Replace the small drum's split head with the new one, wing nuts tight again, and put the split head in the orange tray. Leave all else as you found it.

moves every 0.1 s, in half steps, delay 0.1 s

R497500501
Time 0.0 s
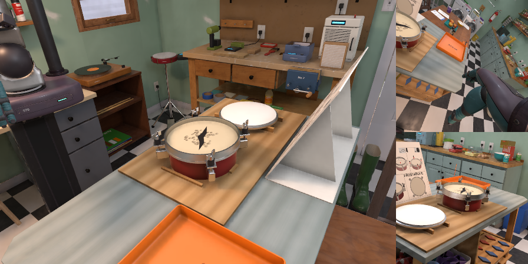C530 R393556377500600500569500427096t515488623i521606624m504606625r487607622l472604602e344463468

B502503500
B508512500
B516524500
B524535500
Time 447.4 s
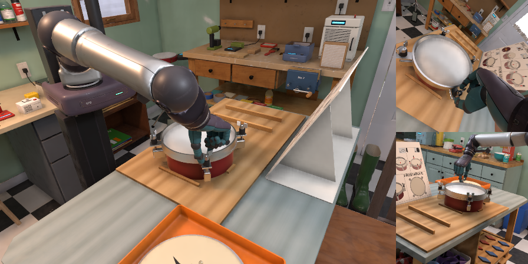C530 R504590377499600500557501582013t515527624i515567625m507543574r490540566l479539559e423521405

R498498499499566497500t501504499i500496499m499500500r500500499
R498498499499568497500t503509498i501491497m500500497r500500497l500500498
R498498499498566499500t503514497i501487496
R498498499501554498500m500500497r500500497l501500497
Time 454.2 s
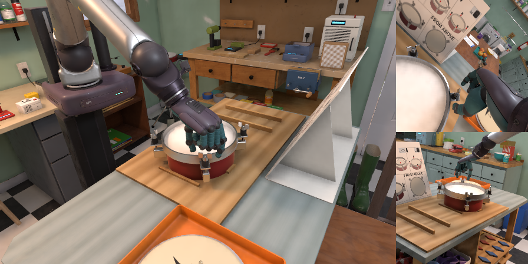C530 R504587377500600500591500458032t515514624i515579626m507544574r490540566l479539560e419486430

R496500500500452500500t500504500i500494500m500500499r500500499
R496496499501470498500t500503500i500499500m501500500r499500500
Rt500505499i500495499r499500500
Rt500501500i500501500m500500501r500500501l500500501
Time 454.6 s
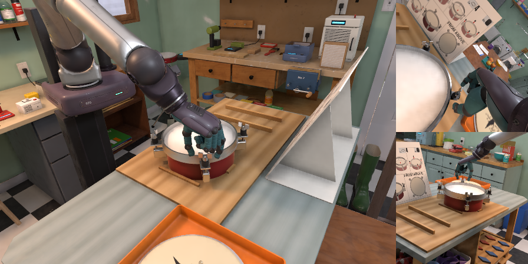C530 R503588376499600500598501480030t515515625i515576626m506544574r490540565l478539559e413491421

hold
hold
R497504501500504500500t500511500i500495500
R496508500500506500500t500512500i500488500
R497510501500510500500t500512500i500487500
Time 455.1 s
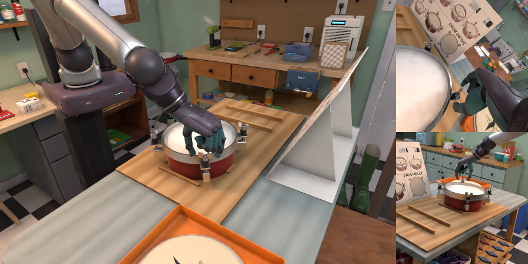C530 R503588376500600500598500481026t515518625i515576626m506543574r490540566l478539560e413491421

R497508501500516500500t500501499i500497499r500500499l501500499
R497508501500530500500t501506498i501494498m500500498r500500498l501500498
R497506501499548502500t502511497i502490497m500500497r500500497l501500497
R497504501499560502500t502512497i502489497m500500497r500500497
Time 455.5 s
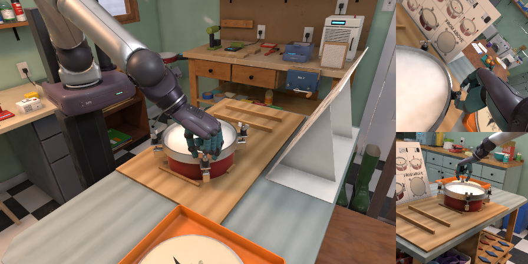C530 R503590376500600500596500473018t514524624i515570625m506544574r490540566l479539559e415490423

R497500501500566500500t502513497i501487497m500500497r500500497l501500497
R496500500498566499500t500509498m500500497r500500497
R494498500498564499500t499505499m500500497r500500497l500500498
R497496501497552501500t499505499i502491498m500500497r500500497l500500498
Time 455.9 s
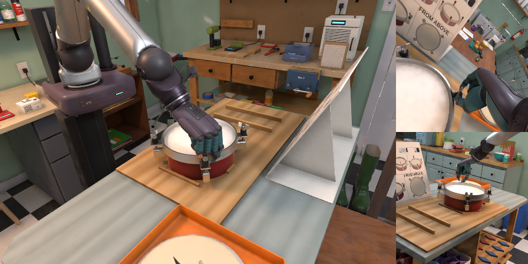C530 R503591376499600501581501441005t517534622i515565624m507544570r490540562l479539556e427485436

R498496499497538501500i501492498m500500497l500500498
R498496499497528501500t499505499m500500497r500501497l500501498
R498496499498524499500t500507499m500500497l500501498
R497496501500522500500t500506499i501496499
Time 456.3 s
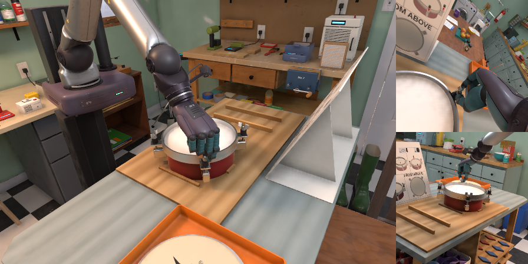C530 R503591376499600500563501423002t517535622i516560624m507544566r490540559l479540553e438484448

R498496499500522500500i501495499m500501498r500501499l500501499
R496498499500520500500t500504499i500496500l500501499
R496498499500520500500t501501500i500499500r499502499
R496498499500520500500m500500501r499501500l500500501
